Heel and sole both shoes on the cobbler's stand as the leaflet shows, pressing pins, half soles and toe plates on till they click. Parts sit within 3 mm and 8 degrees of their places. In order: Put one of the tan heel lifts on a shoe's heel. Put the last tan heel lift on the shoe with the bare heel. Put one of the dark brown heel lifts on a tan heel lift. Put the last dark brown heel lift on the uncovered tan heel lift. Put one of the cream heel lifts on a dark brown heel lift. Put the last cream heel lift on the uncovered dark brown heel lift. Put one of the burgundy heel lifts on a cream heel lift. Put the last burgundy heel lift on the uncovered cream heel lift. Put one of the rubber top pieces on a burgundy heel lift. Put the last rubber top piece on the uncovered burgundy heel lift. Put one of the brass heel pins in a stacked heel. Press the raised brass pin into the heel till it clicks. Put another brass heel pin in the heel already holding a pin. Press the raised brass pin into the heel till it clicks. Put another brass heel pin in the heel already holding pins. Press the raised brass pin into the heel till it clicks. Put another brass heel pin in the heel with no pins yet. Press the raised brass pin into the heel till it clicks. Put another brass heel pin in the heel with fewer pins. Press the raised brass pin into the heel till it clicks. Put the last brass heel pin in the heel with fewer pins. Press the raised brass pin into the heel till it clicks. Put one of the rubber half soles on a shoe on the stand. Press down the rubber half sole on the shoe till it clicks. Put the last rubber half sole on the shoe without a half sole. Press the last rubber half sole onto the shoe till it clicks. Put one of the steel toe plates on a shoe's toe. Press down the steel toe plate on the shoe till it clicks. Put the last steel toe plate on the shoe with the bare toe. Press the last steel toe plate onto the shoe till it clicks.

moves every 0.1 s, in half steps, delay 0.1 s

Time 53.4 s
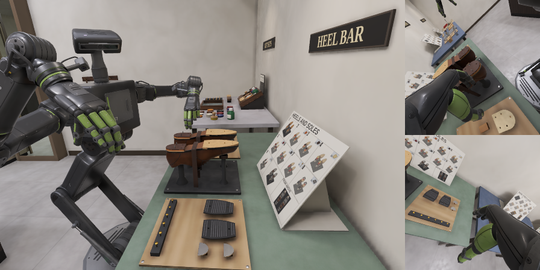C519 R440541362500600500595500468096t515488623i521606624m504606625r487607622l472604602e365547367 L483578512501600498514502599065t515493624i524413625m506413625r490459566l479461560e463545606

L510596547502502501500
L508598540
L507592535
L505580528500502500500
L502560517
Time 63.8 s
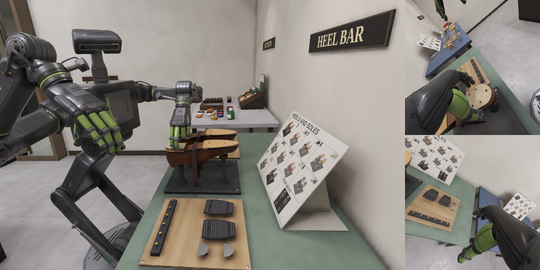C519 R440541361499600500595501468096t515488623i521606624m504606625r487607622l472604602e365547367 L473572446496600499510502600065t515493624i523413626m506413625r490459565l478461559e488542544

L521480559r500501501
L533488585
L540494601500500500500e493504590
L544496607e486502595
L542496606501500498500
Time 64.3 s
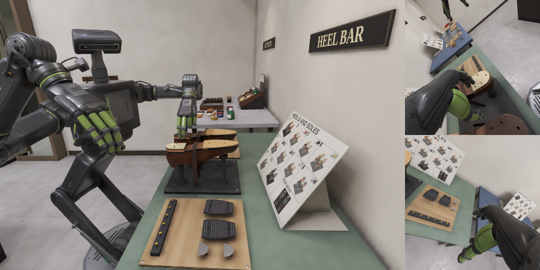C519 R440541362499600500595501468096t515488623i521606624m504606625r487607622l472604602e365547367 L480568463496600499509502600065t515493624i523413626m506413625r490460566l478461559e487541561

L542496603
L542498606501500498500
L542498606
L542504606500500500500
L542514603e458502572
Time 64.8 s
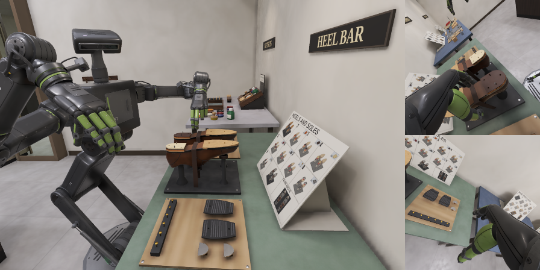C519 R440541362500600500595500468096t515488623i521606624m504606625r487607622l472604602e365547367 L493567494497600498509502600065t515493624i523413626m506413625r490460566l478461559e477544589

L537532599501500498500
L534548591
L530562585
L531572581498498499500
L530578577500498497500
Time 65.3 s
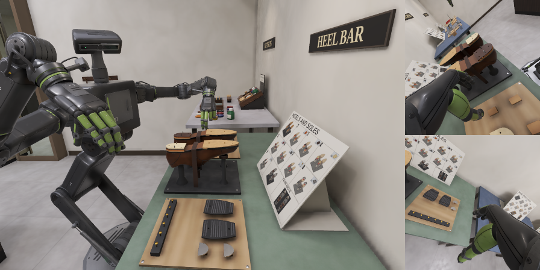C519 R440541362499600500595501468096t515488623i521606624m504606625r487607622l472604602e365547367 L502578517498600498509502600065t515493624i523413626m506413625r490460566l478461559e467546602

L528580573
L526578566
L524576562
L519568549500500497500
L511556530
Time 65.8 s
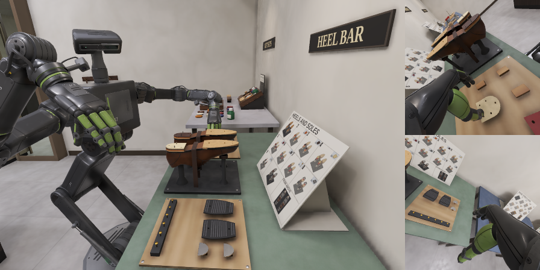C519 R440541362499600500595500468096t515488623i521606624m504606625r487607622l472604602e365547367 L509599535499600498509502600065t515493624i523413626m506413625r490460566l478461559e459550609

L504540511e501502498
L499526502e501500498
L499512502
hold
hold
